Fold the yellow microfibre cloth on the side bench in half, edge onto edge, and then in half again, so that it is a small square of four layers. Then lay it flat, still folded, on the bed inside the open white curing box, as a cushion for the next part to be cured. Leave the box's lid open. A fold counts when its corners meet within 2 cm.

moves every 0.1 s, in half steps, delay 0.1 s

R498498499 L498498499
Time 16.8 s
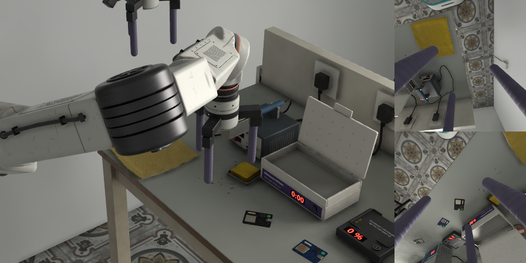C532 R513694530500600500438500579116e481607439 L470669621500600500438500579116e378571605

hold
Re505496505 L496500501e507498504
Re507490506 L496500501e509492504
R496500501e507486506 Le511488505
Re509484506 Le513486505
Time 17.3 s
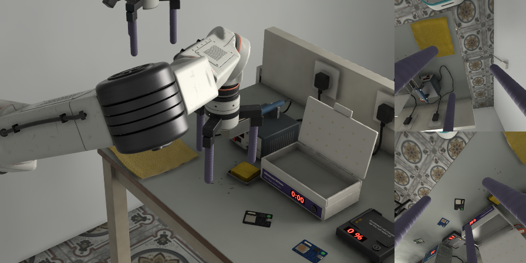C532 R513694530500600500438500579116e482605440 L469669621500600500438500579116e378569606

Re511482507 Le515482506
Re511478507 Le515478504
Re512476509 Le517476505
Re512474509 Le519474507
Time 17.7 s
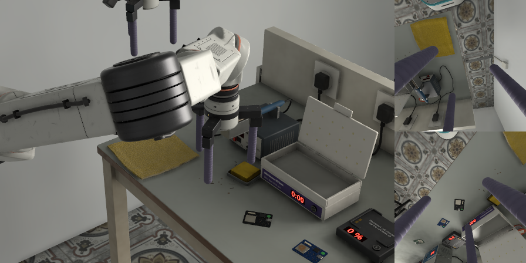C532 R513694530500600500438500579116e484600441 L469669621500600500438500579116e381564607

Re512472509 Le519474507
Re512474511 Le519476507
Re512474511 Le519476507
Re512474511 Le519476507
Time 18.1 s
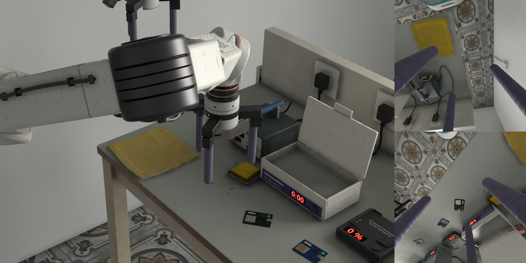C532 R513694530500600500438500579116e486594442 L470669621500600500438500579116e384557608

R498496499e512474511 Le519478507
Re512478511 Le517480505
Re510480511 Le517484505
Re508484510 Le515488506
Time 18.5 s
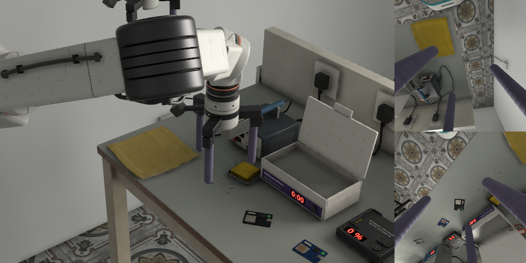C532 R513694530500600500438500579116e488589444 L469669621500600500438500579116e387552609

R498496501e506488508 L498496499e511492505
Re504492507 Le510496503
hold
hold
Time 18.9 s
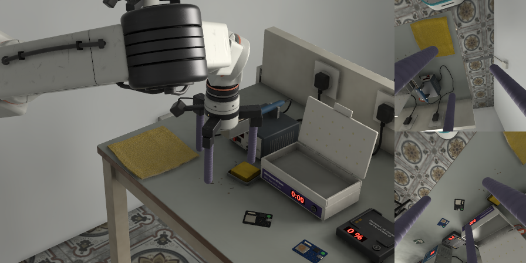C532 R513694530500600500438500579116e489587445 L470669621500600500438500579116e388550609

hold
R488502513500488500493 L492524492501500498488
R478510529500476500483 L488556482499502498471
R473516541502470499500 L487576478
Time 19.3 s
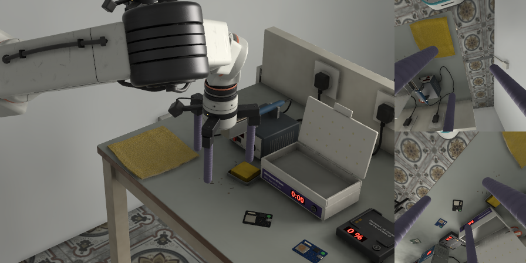C532 R511695532500600500433500575116e489586446 L469673620500600500439500579116e389550609

R471516546502466499479 L486582474498502499460
R470516546502464501500e519508546 L485586471499504498460
R467516547502464501490e519512544 L485586471499504498460
R468518545502466501500 L485586471499502498500
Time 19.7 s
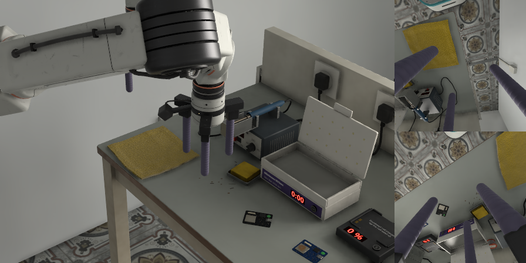C532 R504700543500600501414499552079e494587458 L466695613501600498441502581107e398558609

R470518546502466501491 L484586473499502498460
R471516546502464499500 L488586476499502498466
R470516546504464499490 L489582480499502498500
R467518547504464501500e513522545 L491568485
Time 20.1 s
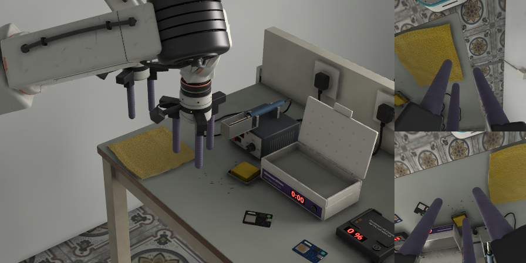C532 R498704553499600502404499526060e496588469 L463714608501600497442503581046e407569608

R470518546502464501491e513524547 L494550490
R470518546502466501500e510520548 L495526495
R470520546502468501495e508518548
R470532544502474501500e509526554
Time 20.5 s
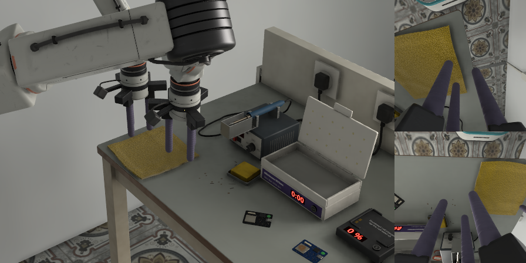C532 R492709564498600502400498500046e499593479 L463722606502600497442504581046e410573607

R471546542502480499500e508534558
R476552535e506538555
R483548527
R490528514502500501500
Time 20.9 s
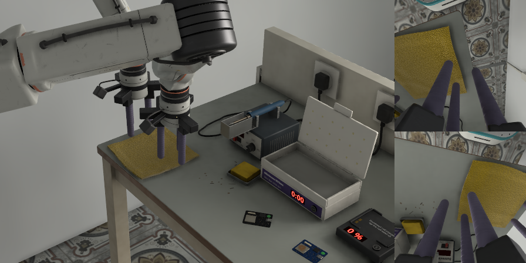C532 R487720572498600503400498491046e500599491 L463722606502600497442504581046e410573607

hold
hold
hold
L498498499
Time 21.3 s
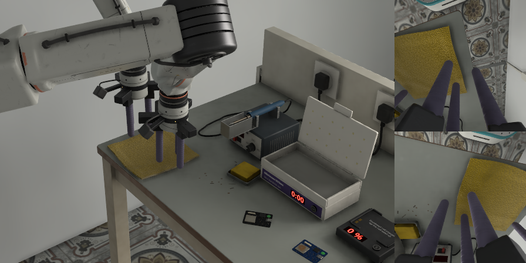C532 R487721572498600503400498490046e500600491 L463721606502600497442504581046e410573607

hold
R498496499
L496498501
hold
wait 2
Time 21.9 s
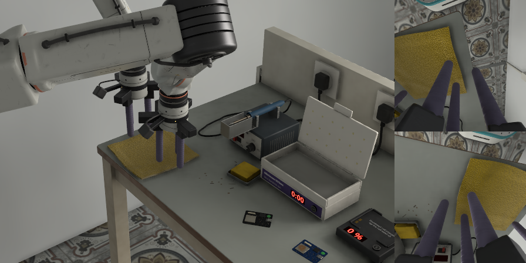C532 R487721572498600503400498491046e500600491 L463721606502600497442504581046e410573607

R498500501
R498504501 L500504500
R498506501 L500508500
R498508501 L498508499
R498508501 L498506499
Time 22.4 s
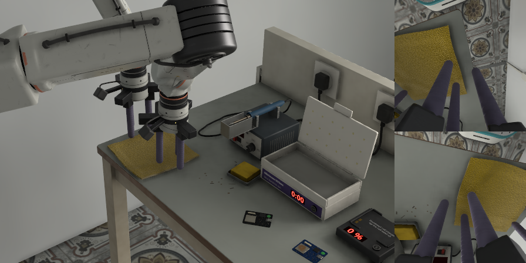C532 R487723572498600503400498491046e500601492 L463723606502600497442504581046e411574607

R498508501 L498506499
R498508501 L498508501
R496508499498500499500 L498508501
R498508499 L498508499
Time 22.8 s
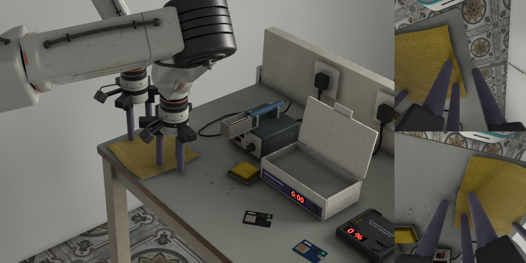C532 R487725573498600503400498490046e500602494 L463725606502600497442504581046e412576607

R498508499 L498508499
R498498499500500500490 L498498499500500500490
hold
hold
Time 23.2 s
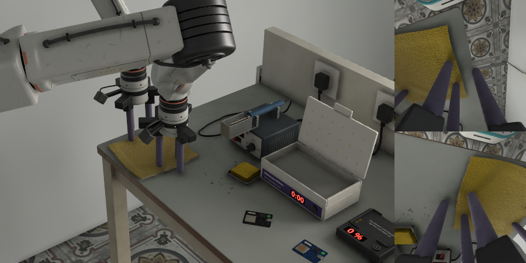C532 R487725573498600503400498490036e500602494 L463725606502600497442504581044e412576607

hold
hold
hold
R498500501500500500490 L498500499500500500489
R495500503500500500490 L499500498500500500478
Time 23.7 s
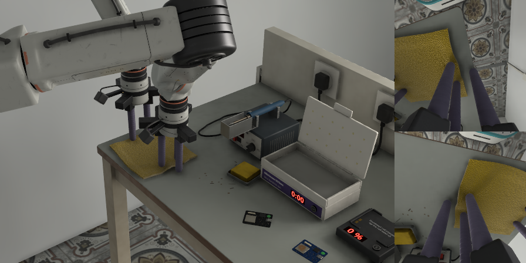C532 R486725573497600503400498490026e500602494 L463725606502600497442504581025e412576607

R495500505499500498490 L501500496
R495500505499500498490 L501500496
R495498503500500500490 Le499508512
R498500501500500500496 Le495512528
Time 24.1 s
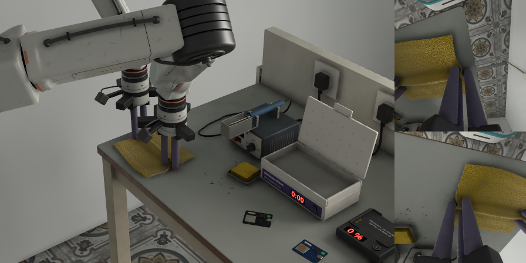C532 R486725574498600503400498490016e500602495 L464725605502600497442504582015e412577607

Le493514535
Le490514537
R498500499 Le490516537
Le490518537
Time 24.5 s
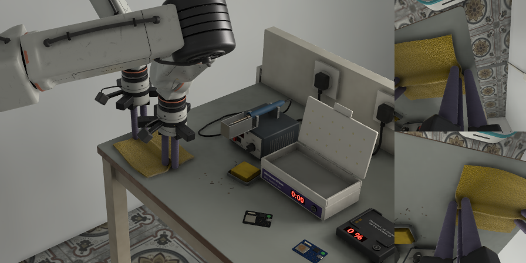C532 R486725574498600503400498490014e500601495 L464725605502600497442504582015e410578615

Le488520538
Le488522540
Le488524540
Le485526542
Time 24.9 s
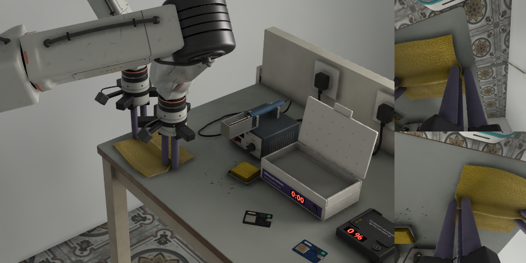C532 R486725574498600503400498490014e500602495 L464725605502600497442504582015e407582623

Le485528542
Le485530542
Le483534543
R498500499500500500493 L498500499500500500485e485530535
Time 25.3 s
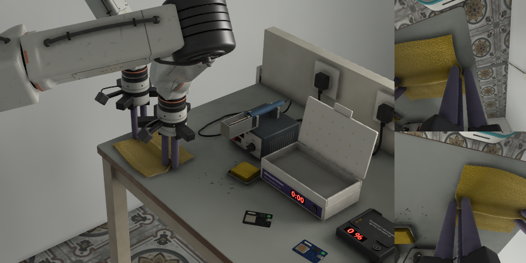C532 R486725574498600503400498490014e500602495 L464725605502600497442504582015e403587631

R498500501500500500493 Le494518517
R496500501500500500493 L501500498
hold
R500492500501500496495 L500492500503500497500
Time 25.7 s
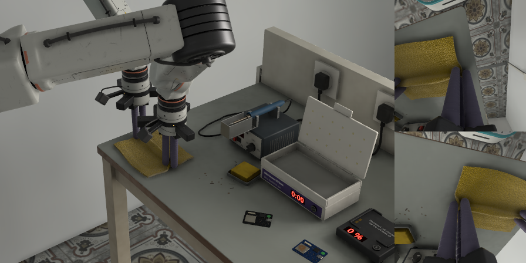C532 R486725574498600503400498490009e500602495 L464725605502600497442504582008e402588633

R503476503504500491495 L503476505506500491500
R510454509510500484500e496470484 L512454509513500483500e494448476
R522432518517500475500e494460476 L523432516517500475500
R531422525520500472500 L531422523520500472500
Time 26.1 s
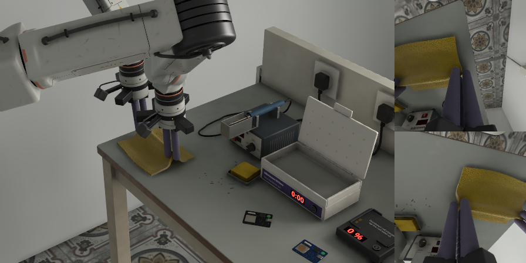C532 R489716576510599511401511491008e499595492 L467716607514599505443504582008e400576627

R538424528522500471500 L538424528522500471500
R533444525519500476500 L533444525519500476500
R515472512509500488500 L515474512
L501494504
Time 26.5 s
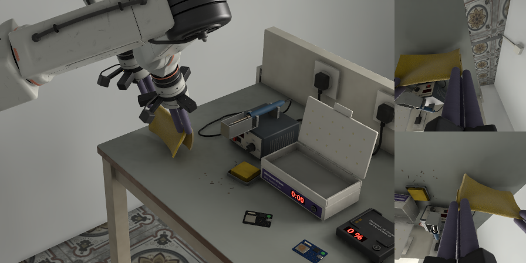C532 R495704581525594523404527493008e497588488 L474704612530594517443503582008e400563612

hold
R498500501
hold
hold
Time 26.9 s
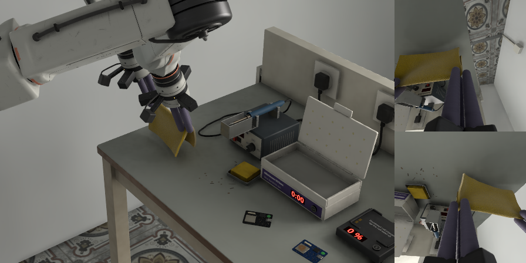C532 R495704581526594523404528493008e497588489 L474704612530594517443503582008e400563612

R497498497 L497498497
hold
hold
hold
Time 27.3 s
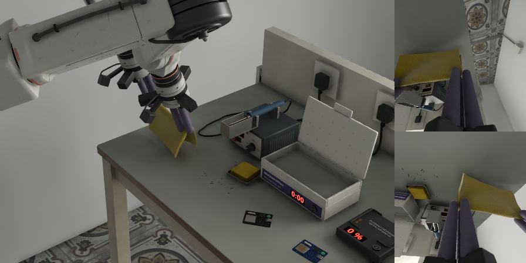C532 R495704581525594523404528493008e497588488 L473704612529594517443503582008e400563612

hold
hold
hold
hold
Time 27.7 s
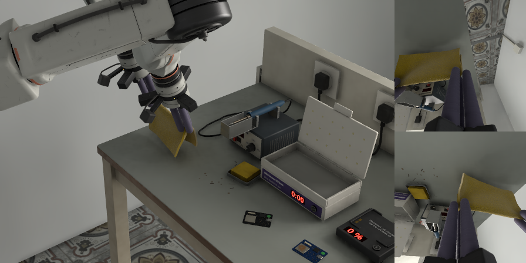C532 R495704581525594523404528493008e497588488 L473704612529594517443503582008e400563612

hold
hold
hold
hold
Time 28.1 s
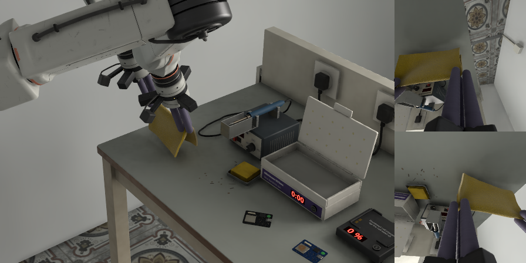C532 R495704581525594523404528493008e497588488 L473704612529594517443503582008e400563612

hold
hold
hold
hold
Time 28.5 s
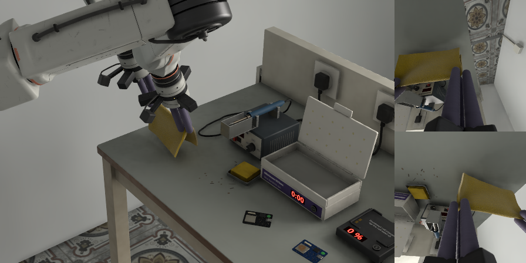C532 R495704581525594523404528493008e497588488 L473704612529594517443503582008e400563612

hold
hold
hold
hold
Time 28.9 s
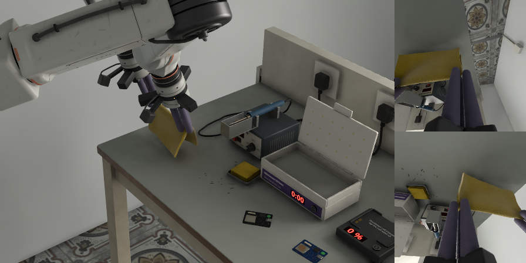C532 R495704581525594523404528493008e497588488 L473704612529594517443503582008e400563612

R491502494501500496500e504508499 L491500494503500495500e511494472
R485504488504500493500 L485504488506500491500e519484437
R481504485506500491500 L481504487506498491500e517488436
R481502487506500491500 L479502486506498493500e511494459
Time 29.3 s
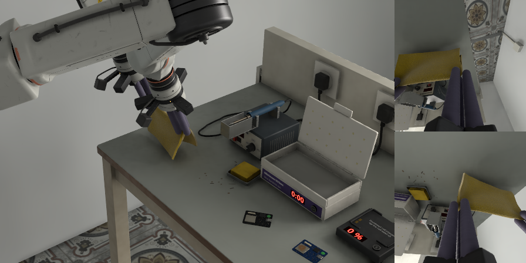C532 R493706579529592525405532494008e497589487 L471705610534592520443503582008e403560601

R479506486507500489500 L474508487506500491500e503504505
R472512482507500487500 L469514484507500487500e498518547
R468514479510500484500 L468514479510500484500e499528558
R465516474513500483500 L467516475513500483500
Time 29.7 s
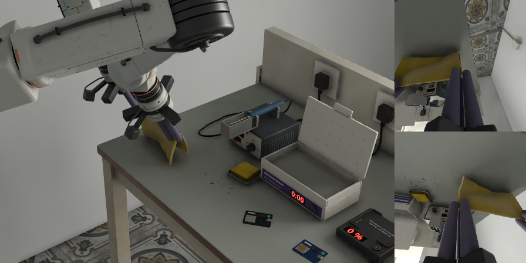C532 R487708575538587531409541496008e498592486 L465708606541587526443503582008e402562608

R462522470513500481500 L462522470513500481500
R466524473513500481500 L466524471513500481500
R473524478510500484500 L473522478510500484500
R475524483510500486500 L478522482510500486500e521560530
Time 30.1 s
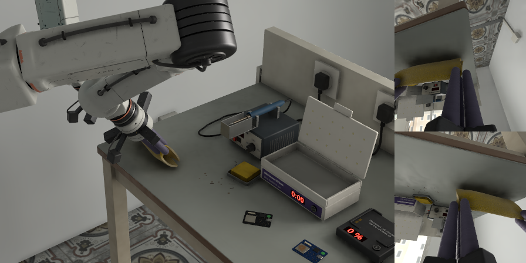C532 R480713569548578539415552500008e500601488 L458713600552579533444502583008e408572611

R477524486509500488500 L479524484510500486500e510588573
R481526487507500487500 L480528489507500487500e499610591
R482526489507500487500 L480528491507500487500e489618590
R486520490506500491500 L486520492507500489500e487598565
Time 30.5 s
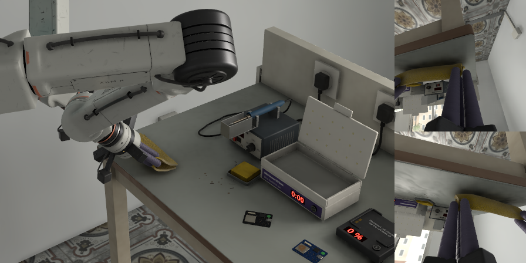C532 R476719566555571543420560504008e501612493 L454719597559571538444502583008e408594629

R491508494 L493508496e492548529
Le496514509
hold
hold
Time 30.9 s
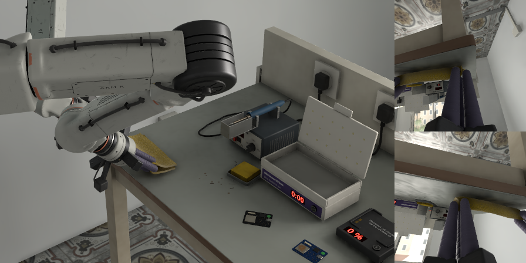C532 R476721565556570544421561505008e502615493 L454720596561569539444502583008e407600633

hold
L498500501
R498498501 L497500503
hold
hold
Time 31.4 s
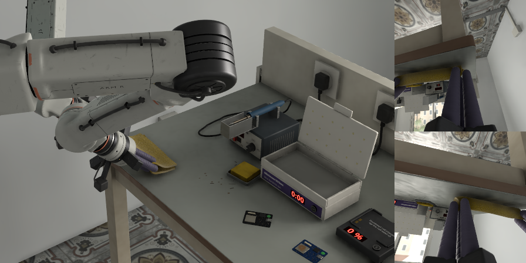C532 R476721566556570544421561505008e501615493 L454721597561569539444502583008e406600633

hold
R498500499500500500516 L500498500500500500516
hold
R498498499 L498498499
hold
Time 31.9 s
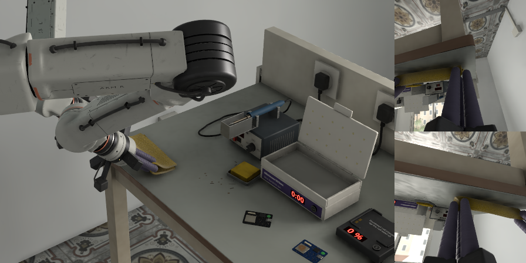C532 R476721566556570544421561505009e501615493 L454721597561570539444502583014e406600633

hold
hold
R494488492500500500504 L490488497500500500504e491504512
R485472478 L477470492e472512536
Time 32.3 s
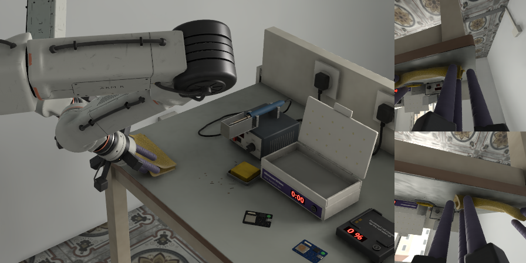C532 R475720565556570544421561505028e502614492 L453720596560570539444502583028e406600634

R490468468495500505504 L485456488498498499510e457522553
R509472467488500513500 L513452489497496497500e458530549
R526476465482500522505 L539462494493490494508e473530532
R536480466479502526500 L548482492486482490500e490536516
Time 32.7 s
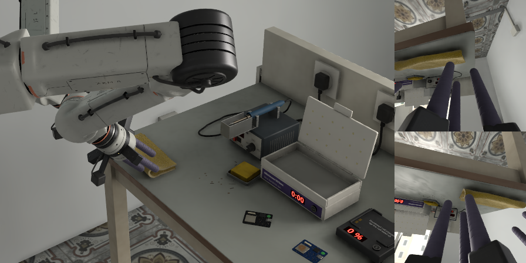C532 R477714557549578538415553500037e501602481 L455711594560570539441506580047e398605643

R538480464479500526504 L550494490481476487509e492552514
R539482463479496526500 L548496492481476487500e490558516
R537482460480490522503 L545496493480478489508e490560514
R538484458481486516500 L541496494482478489500e492558508
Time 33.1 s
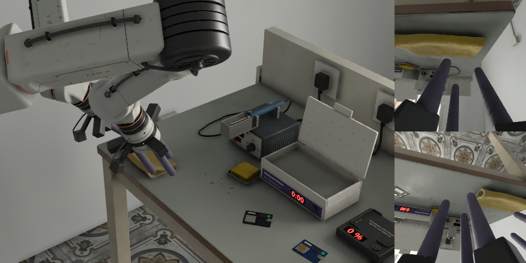C532 R486710549532591527407536490044e496588465 L467710592559571539428522566064e396617646

R540488459482482514503 L536496495485480488504e492554506
R537492460484480512500e469436498 L530502495486484490500e495546503
R535490462485482511500e468420529 L523506498491490494500e496538501
R535488462485482511504e468424543 L516510500493494494500e494540500
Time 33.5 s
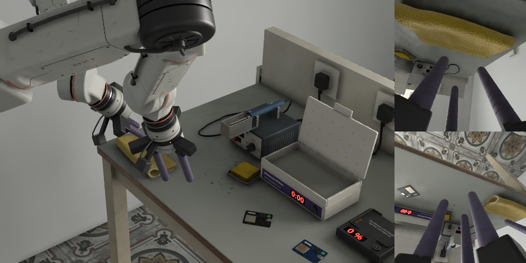C532 R493709541521595521407526475047e491579460 L474710591558571540423532555068e396626646

R534490463485484511500e476450529 L508518502e489544501
R534490465485484509500e491488494 L504522501499498498500e489546501
R532492463485482509503e504520462 L504524501e490542499
R536492458485480511500e510538445 L502516501e492526500
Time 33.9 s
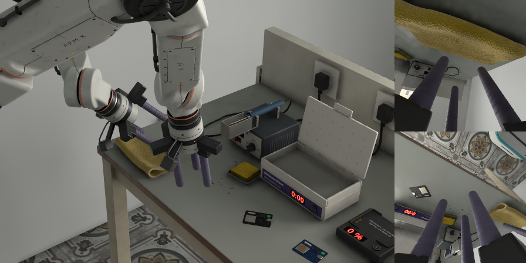C532 R502707532511599512410514459054e486570460 L476716592558571540422535551068e393637646

R541490453482478512500e508538454
R536490458484480512500
R525490469487484509500
R513492483493490504500
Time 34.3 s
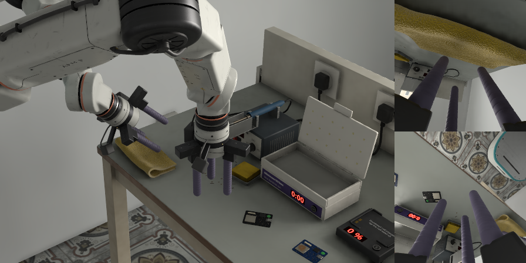C532 R510705523501600502416502445054e486576452 L476716592558571540422535552068e393638646

hold
R499498498498500499500 L498498499
R498498499
hold
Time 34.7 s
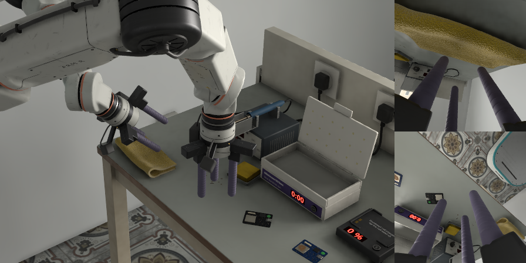C532 R511705522500600500417500444054e486576452 L476716592558571540422535552068e393638646

L498502499e496512499
L499506498e491520502
L496508499e489524501
L496508499e490526499
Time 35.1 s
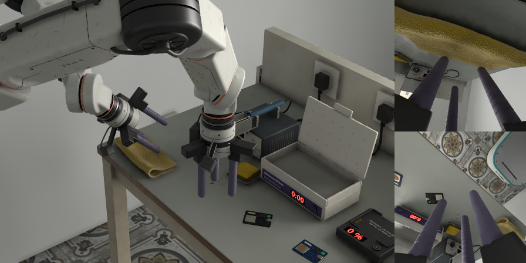C532 R511705522500600500417500444054e487576452 L476718592558571540422535552068e391642646

L498506499e490526499
L498508499e490524499
L498508499501502498500e488524499
L498508499e488524499
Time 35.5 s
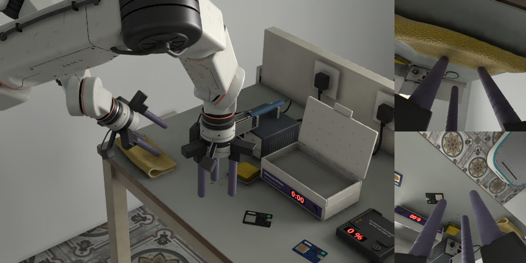C532 R511705522500600500417500444054e487576452 L476720592559571540422535552068e389648646

L498508499500500500500e495518497
L498510499500500500490
L498498499500500500490
L499498502500500500490
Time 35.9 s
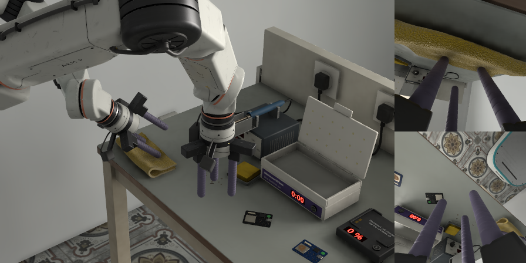C532 R511705522500600500417500444054e487576452 L476720591559570540422535552067e388650646

L501502502500500500492
hold
hold
hold
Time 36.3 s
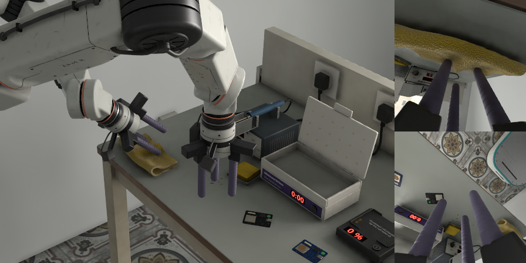C532 R511705522500600500417500444054e487576452 L477721592559571540422535552052e388649646

L498502501500500500490
L496504499500500500490
L495504497500500500490
L493504496500500500490
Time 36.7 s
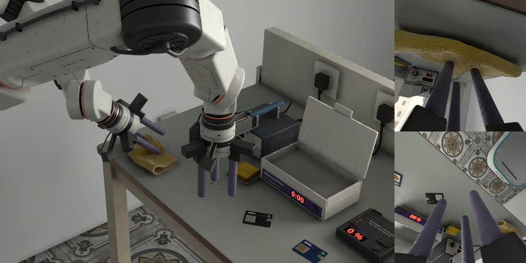C532 R511705522500600500417500444054e487576452 L476721591559571540422535552032e388650646

L492504498500500500490
L492504498498500499490
L492504498498500499490
L494506498500500500490
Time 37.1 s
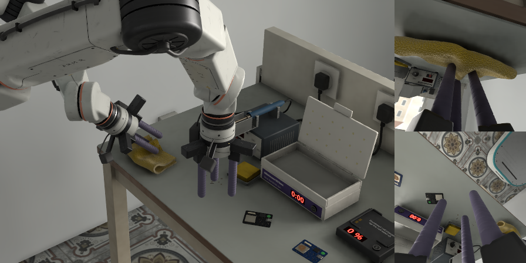C532 R511705522500600500417500444054e487576452 L475722591559571539422536552022e388650646

L496502499500500500490
L496498499499500502490
L496484499499500502490
L498464499502500501494
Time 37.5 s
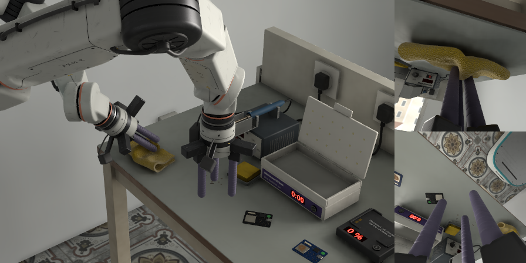C532 R511705522500600500417500444054e487576452 L475722591558571539422535552012e388650646

L498444501511500507494
L499436502519500513495e531476485
L499458498516500510495
L498484499505500503495
